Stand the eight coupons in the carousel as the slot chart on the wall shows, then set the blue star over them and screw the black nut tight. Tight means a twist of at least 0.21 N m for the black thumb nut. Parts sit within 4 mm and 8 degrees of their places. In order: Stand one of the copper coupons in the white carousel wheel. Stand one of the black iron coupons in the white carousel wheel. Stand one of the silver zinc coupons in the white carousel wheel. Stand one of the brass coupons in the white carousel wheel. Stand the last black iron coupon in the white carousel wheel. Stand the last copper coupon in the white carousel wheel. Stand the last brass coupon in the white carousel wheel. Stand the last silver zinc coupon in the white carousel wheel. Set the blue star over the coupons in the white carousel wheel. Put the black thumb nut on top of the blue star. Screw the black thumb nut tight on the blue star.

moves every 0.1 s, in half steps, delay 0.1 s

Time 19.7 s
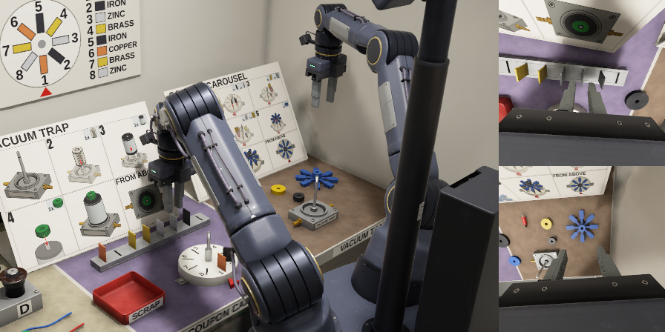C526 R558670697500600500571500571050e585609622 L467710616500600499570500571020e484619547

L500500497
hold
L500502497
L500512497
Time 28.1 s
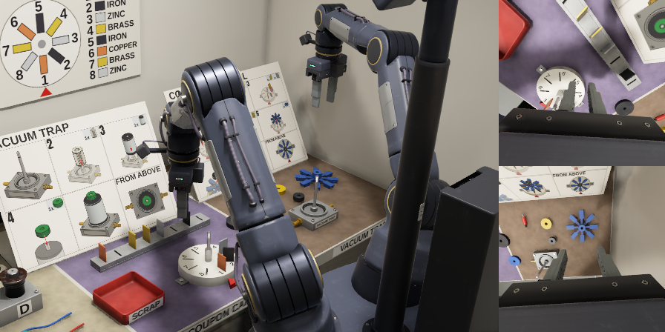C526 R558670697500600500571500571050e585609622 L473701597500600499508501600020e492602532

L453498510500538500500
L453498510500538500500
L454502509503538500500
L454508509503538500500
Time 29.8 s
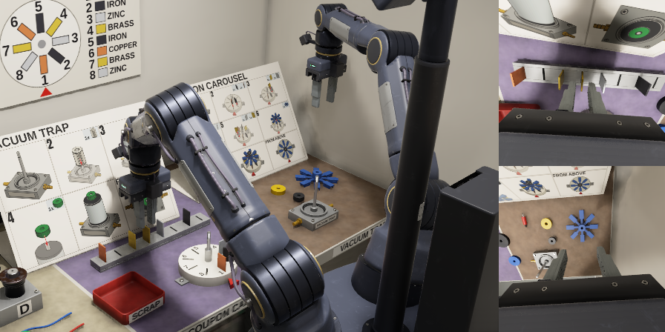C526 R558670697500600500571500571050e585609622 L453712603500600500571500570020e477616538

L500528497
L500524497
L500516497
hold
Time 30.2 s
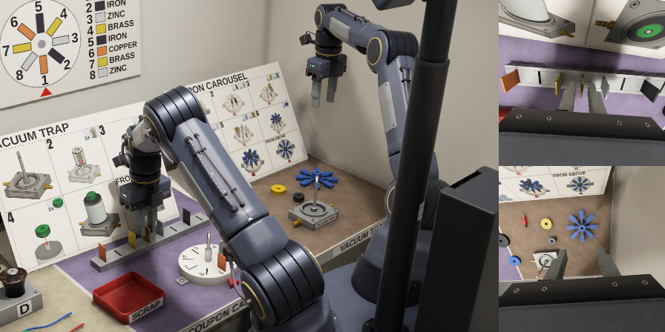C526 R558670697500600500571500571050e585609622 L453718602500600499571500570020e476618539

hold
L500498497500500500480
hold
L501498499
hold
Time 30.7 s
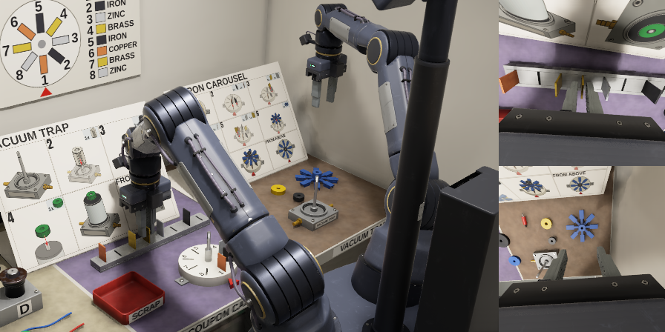C526 R558670697500600500571500571050e585609622 L453718602500600499571500570006e476619540

hold
hold
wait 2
L500474497
L503448497500504500500
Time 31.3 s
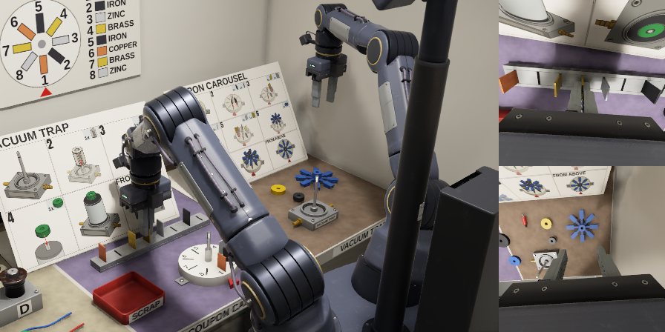C526 R558670697500600500571500571050e585609622 L453718602500600499571501570002e476619540

L514428495500518500500
L529426490500532500500
L550442485500538500500e510464467
L571462480500540500500
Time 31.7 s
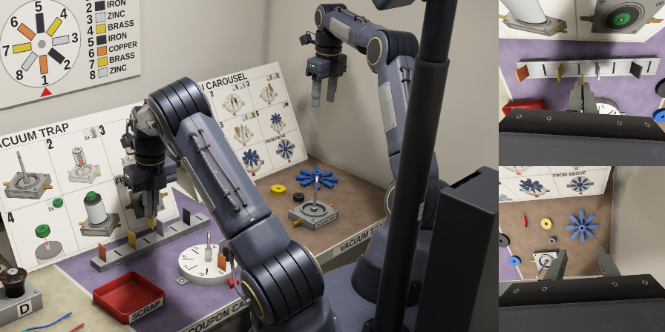C526 R558670697500600500571500571050e585609622 L457704601500600499581500559002e478612535

L582482478500540500500
L585494478500540500500
L584500477500540500500
L584504477500540500500
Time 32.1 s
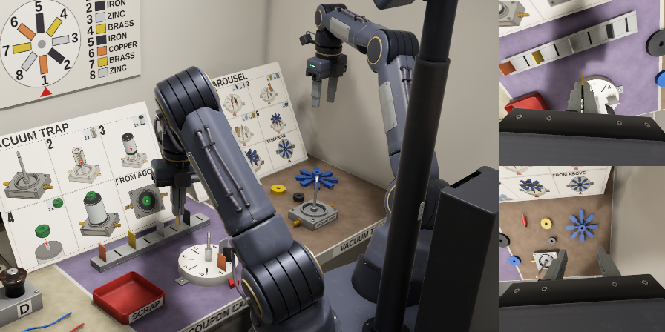C526 R558670697500600500571500571050e585609622 L474701598499600500594501533002e482606529

L576520478499538499500
L568538483499538499500
L542548487501530499500
L517546493501520499500
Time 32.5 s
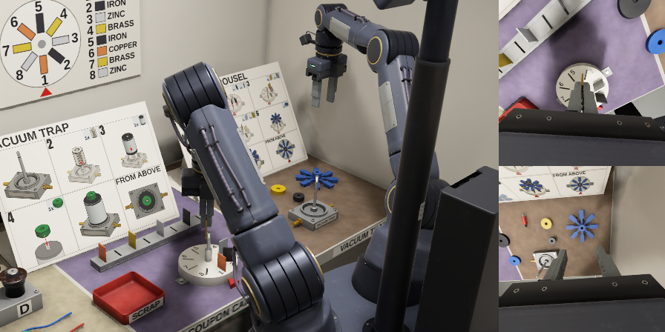C526 R558670697500600500571500571050e584609622 L489707594499600499600501506002e485603529

L504532496
hold
hold
hold
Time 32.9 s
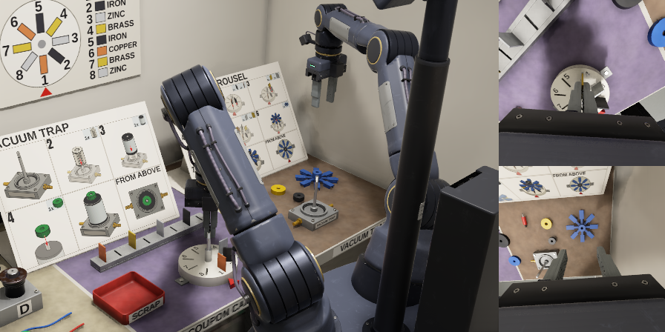C526 R558670697500600500571500571050e584609622 L490712594500600500600500500002e484606532

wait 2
L500502497
L500504497
L500508497
L499508499
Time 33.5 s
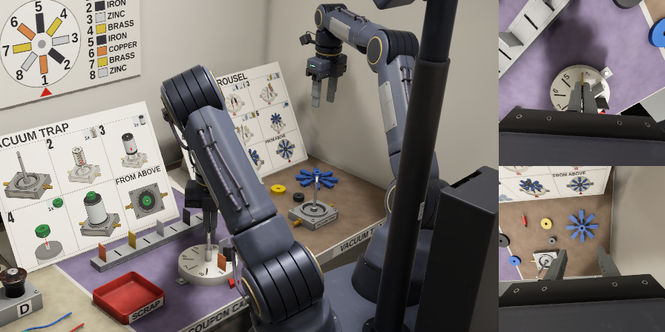C526 R558670697500600500571500571050e585609622 L490713594500600500600500500002e484606532

L500510497
L500508497
L500508497
L500508497
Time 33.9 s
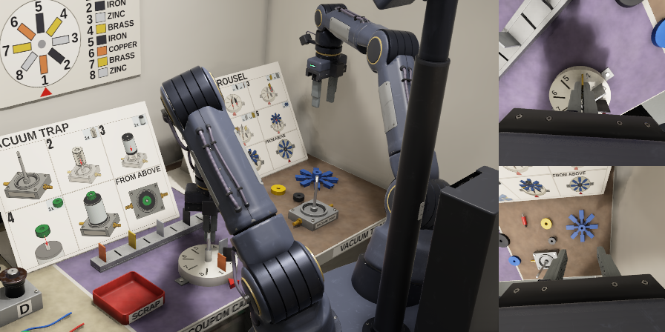C526 R558670697500600500571500571050e585609622 L490715594500600500600500500002e484607533

L500510497
L500508497
L500504497
L500502497500500500518
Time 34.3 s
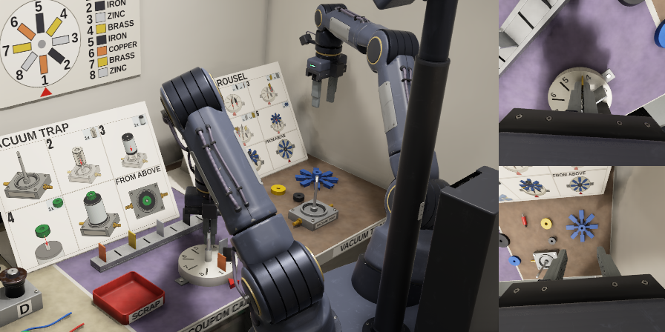C526 R558670697500600500571500571050e585609622 L490717594500600500600500500002e484607534

hold
hold
hold
hold
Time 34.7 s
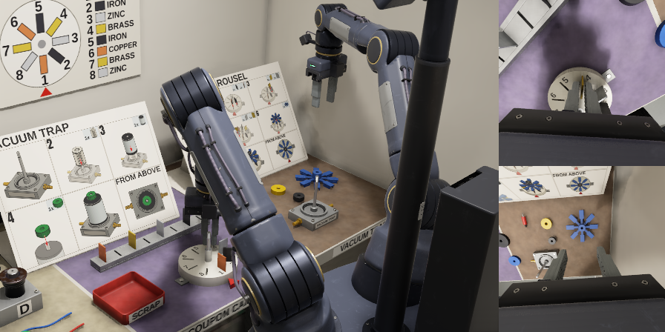C526 R558670697500600500571500571050e585609622 L490717594500600499600500500016e484608534

hold
hold
hold
L500476500
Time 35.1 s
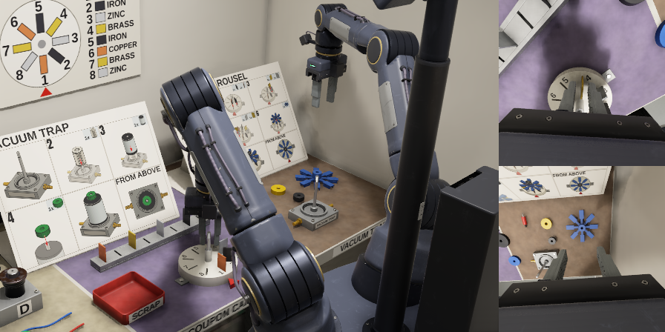C526 R558670697500600500571500571050e585609622 L490717594500600499600500500020e484608534

L497456503500498500500
L489456521501484501500
L479476537500470500500
L473488548500462500500
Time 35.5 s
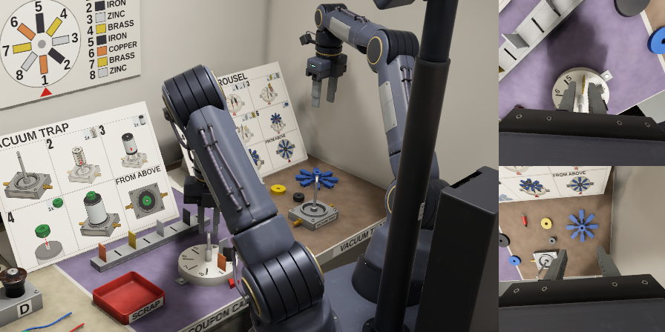C526 R558670697500600500571500571050e585609622 L488711597499600500600501507020e485606532

L472494549500460500500
L476496548500460500500
L474498549500460500500
L474498549500460500500
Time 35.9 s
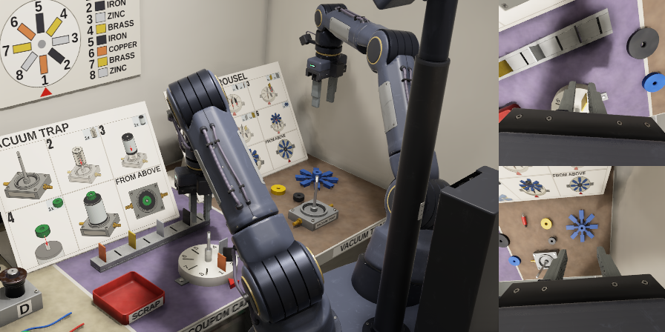C526 R558670697500600500571500571050e585609622 L483709607500600499594500535020e486610539

L473500548501462501500
L473500548501462501500
L473504548501462501500
L478510541501468499500
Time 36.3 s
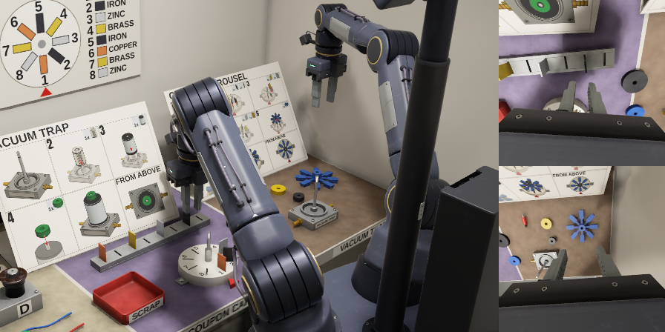C526 R558670697500600500571500571050e585609622 L477710618500600499580501560020e487616547

L484516530501476499500
L491510514
L497502503
L499498499501500501500
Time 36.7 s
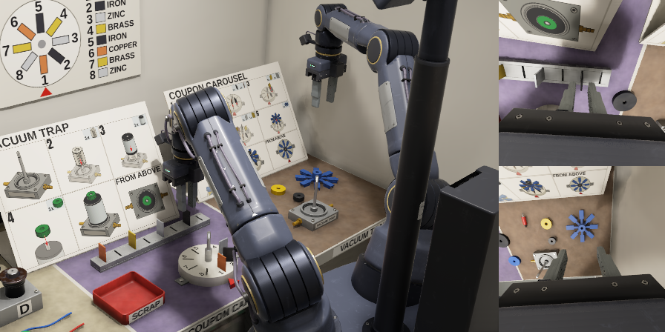C526 R558670697500600500571500571050e585609622 L474712624500600499571500570020e488622553

hold
L500502497
L500512497
L500524497
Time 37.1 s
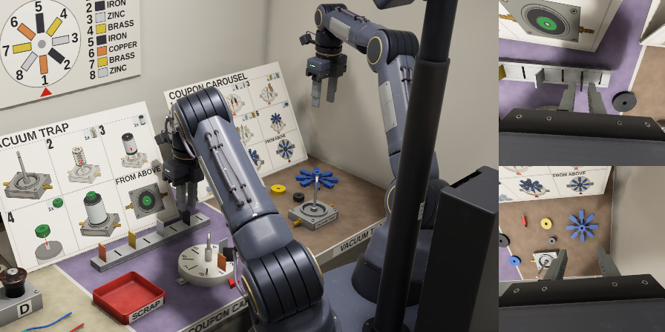C526 R558670697500600500571500571050e585609622 L474713624500600500571500570020e488622553

L499528496
L499524496
L500514497
hold
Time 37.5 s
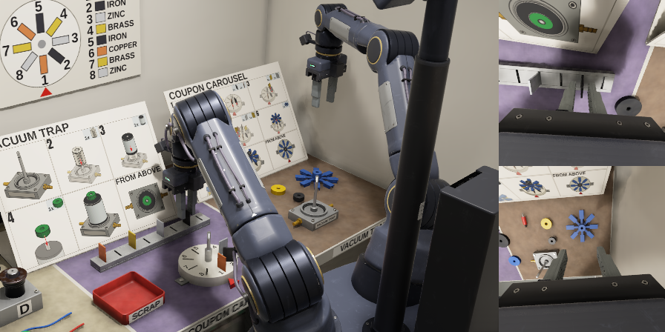C526 R558670697500600500571500571050e585609622 L474718624500600500571500570020e487625554

hold
L500498497500500500480
hold
hold
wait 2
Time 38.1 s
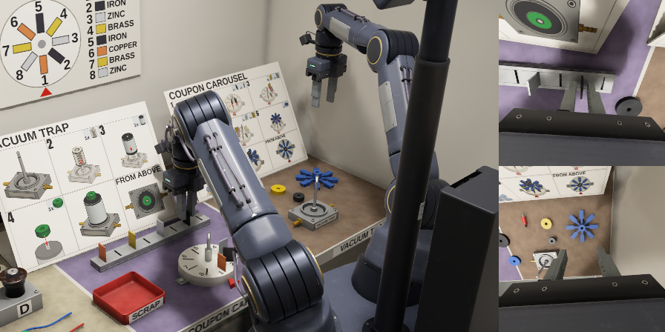C526 R558670697500600500571500571050e585609622 L474718624500600499571501570010e487625554

hold
hold
hold
L500478497
L500454494
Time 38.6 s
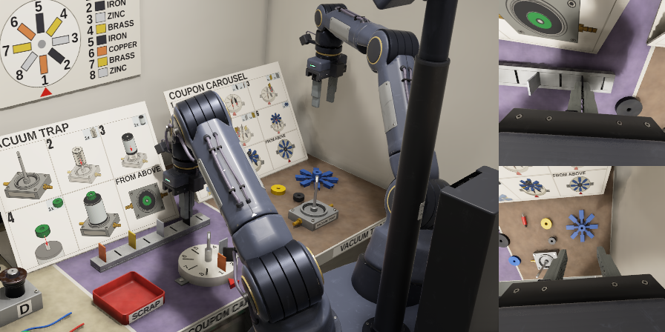C526 R558670697500600500571500571050e585609622 L474718624500600499571501570002e487625554

L504428480
L509420462
L515434436
L519462413
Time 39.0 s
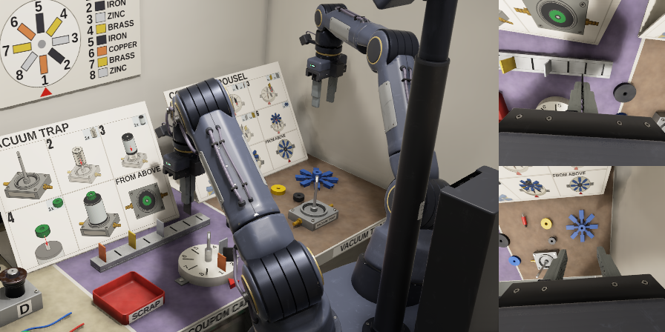C526 R558670697500600500571500571050e585609622 L475704619500600500571500570002e488617549

L522484398e496440423
L523500397e496452429
L521522404
L519542422
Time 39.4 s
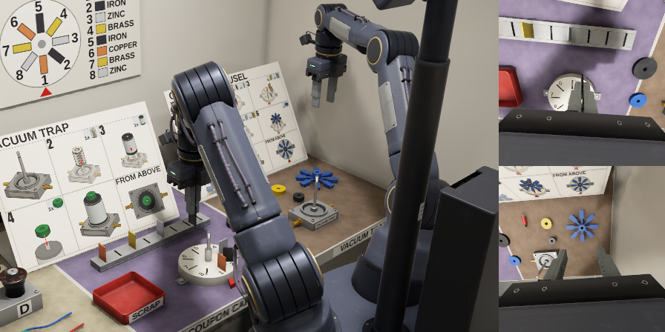C526 R558670697500600500571500571050e585609622 L480702599500600500571500570002e488604533

L511550453
L504546478
L500526494
hold
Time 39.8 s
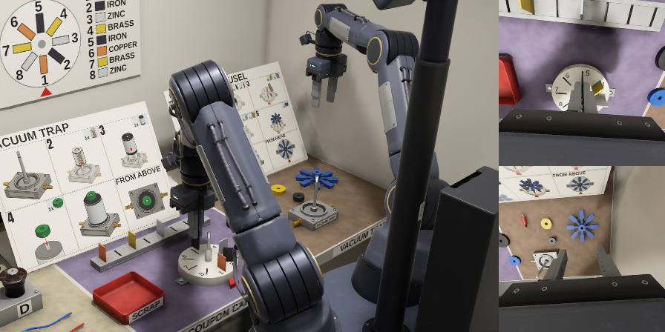C526 R558670697500600500571500571050e584609622 L482712590500600499571501570002e488602530

hold
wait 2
L500502500
L500506500
L499508499
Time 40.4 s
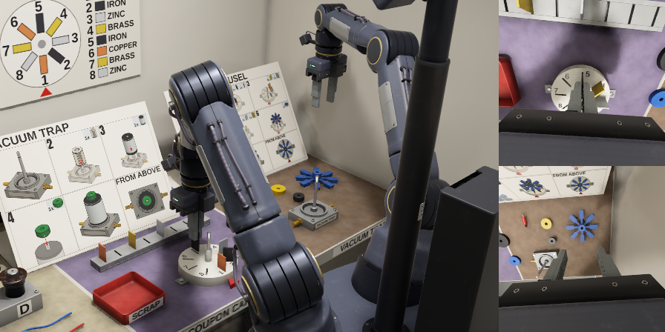C526 R558670697500600500571500571050e585609622 L482712591500600499571500570002e488603531

L500508497
L500510497
L500510497
L500508497
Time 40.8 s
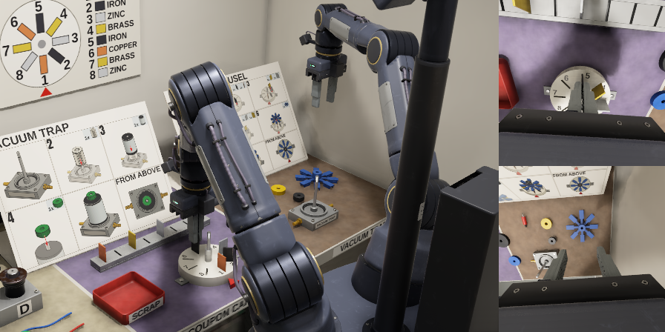C526 R558670697500600500571500571050e585609622 L482714591500600499571500570002e487604532

L500508497
L500508497
L500508497
hold
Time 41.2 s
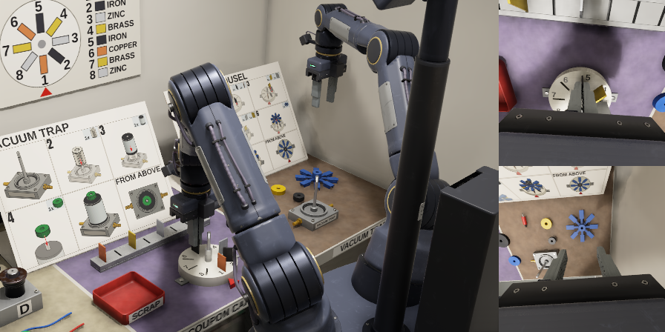C526 R558670697500600500571500571050e585609622 L482716591500600499571500570002e487605533

L500502497500500500518
hold
hold
hold
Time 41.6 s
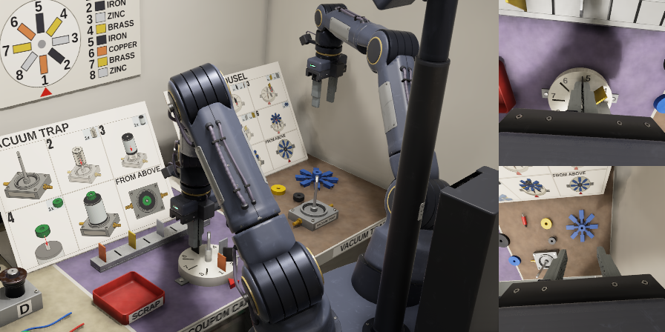C526 R558670697500600500571500571050e585609622 L482717591500600499571501570002e487605533

hold
hold
hold
hold
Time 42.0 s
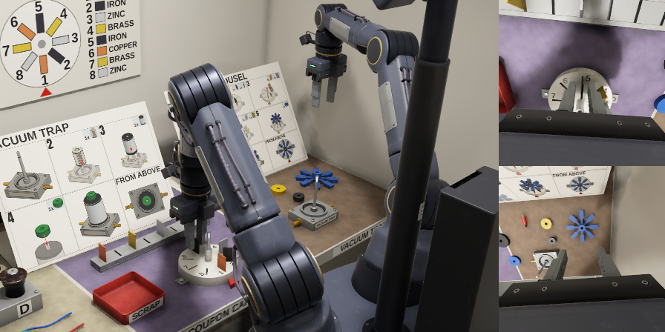C526 R558670697500600500571500571050e585609622 L482717591500600499571501570020e487605534

hold
L497476497
L489456497
L454456490
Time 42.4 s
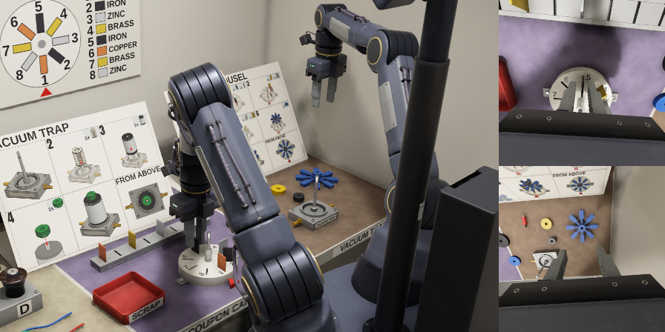C526 R558670697500600500571500571050e585609622 L481714591500600499571501570020e487605533

L415474482
L392488478
L389494478
L388498476
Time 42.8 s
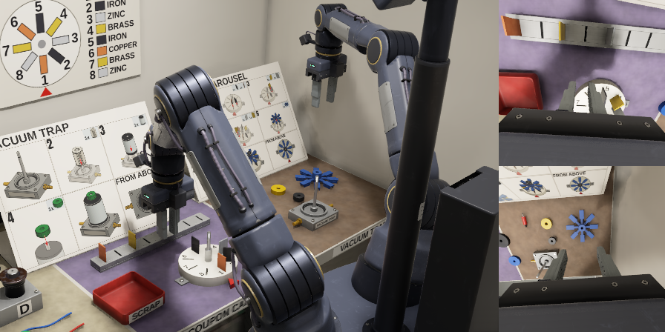C526 R558670697500600500571500571050e584609622 L464709588500600499571500570020e482604527

L389500478
L388502476
L396504480
L420510483
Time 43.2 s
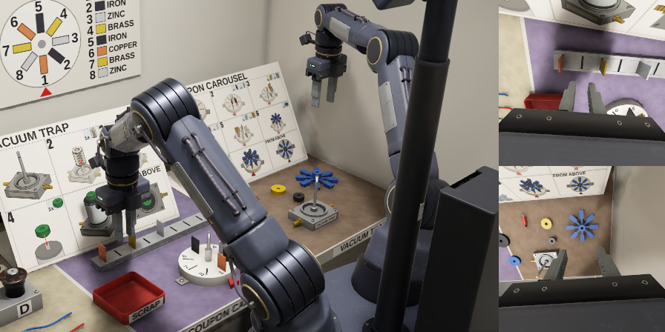C526 R558670697500600500571500571050e585609622 L441710583501600499571500570020e473609524

L446514487
L475510493
hold
L501500499
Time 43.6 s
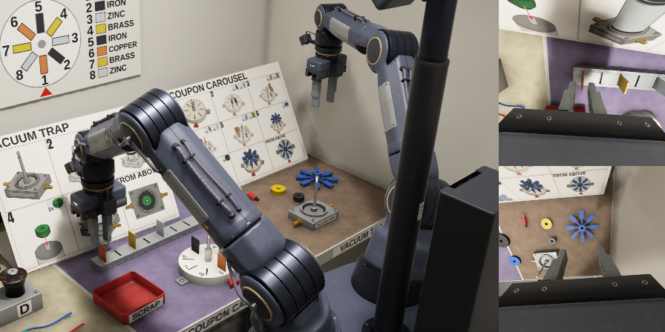C526 R558670697500600500571500571050e585609622 L431712581500600499571500570020e468614524

hold
hold
hold
L501512499
L503524497
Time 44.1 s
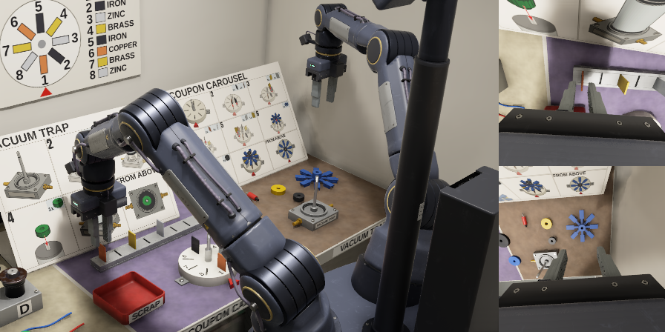C526 R558670697500600500571500571050e585609622 L431712581500600499571500570020e468614524

L502532496
L502526496
L501514499
L501504499
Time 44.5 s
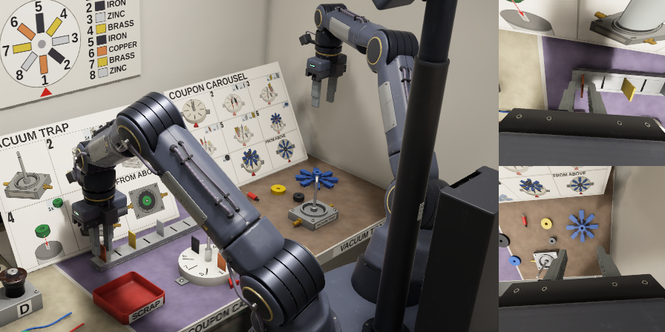C526 R558670697500600500571500571050e585609622 L432718581500600499571500570020e467616526

hold
L500498497501500501480
hold
L501498499500500500500
hold
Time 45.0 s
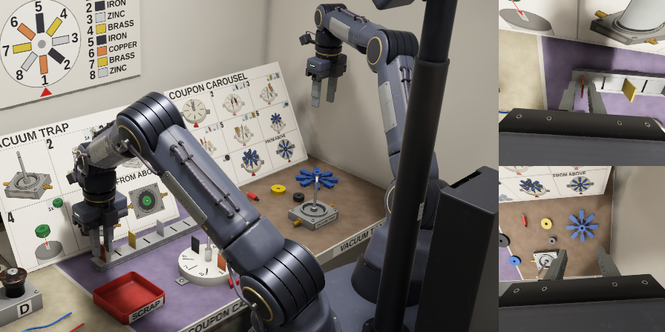C526 R558670697500600500571500571050e585609622 L432718581500600500571501570020e467616526

hold
hold
hold
hold
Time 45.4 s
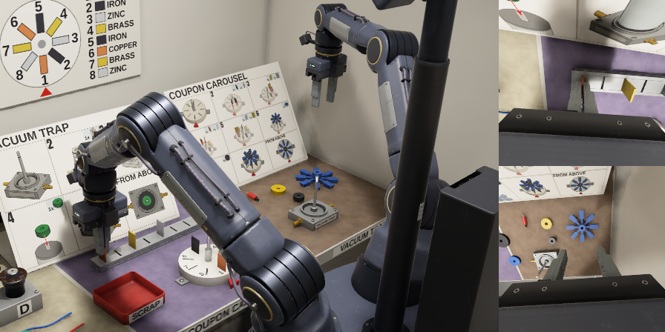C526 R558670697500600500571500571050e585609622 L432718581500600499571501570002e467617526

L500474497
L504448499500496500500
L521424500500482500500
L543422500500468500500
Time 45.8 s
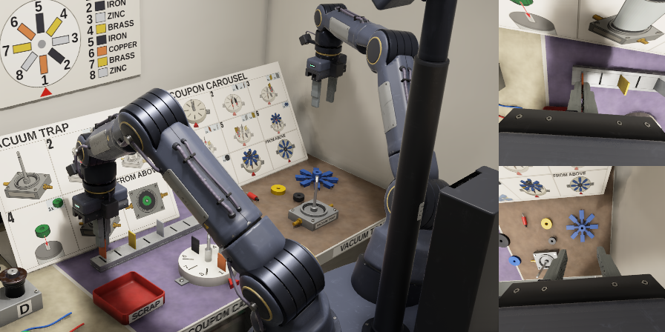C526 R558670697500600500571500571050e585609622 L432712581500600499569501572002e469614525

L569438500500460500500
L591468500500460500500
L602488500501460499500
L608496501501460499500
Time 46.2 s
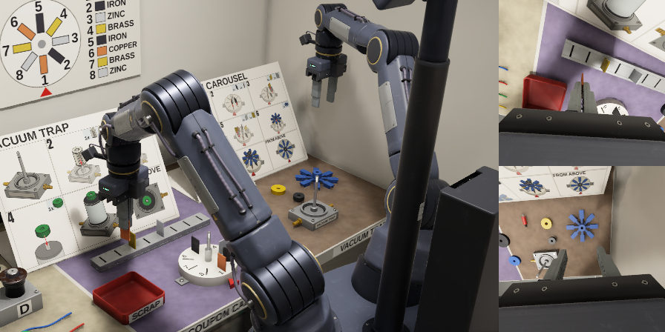C526 R558670697500600500571500571050e585609622 L447701582500600500547501588002e478605522

L608498501499458499500e541474498
L605502501499458499500
L596518500500458500500
L585536499500462500500
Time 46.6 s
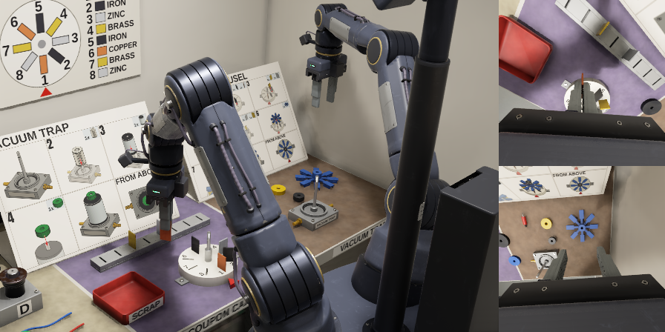C526 R558670697500600500571500571050e584609622 L469702583500600500519500598002e487598521

L555550499501470499500
L526550499501482499500
L506532498500492500500
hold
